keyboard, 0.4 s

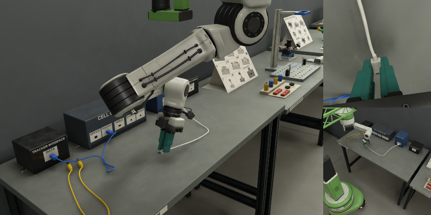R -18 577 1016, -26 94 -23, 68 1 -73, 15. Base. Camera 629, -2 38 92, 100 5 0

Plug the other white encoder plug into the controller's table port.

> a17 r19 w47 e18 x9
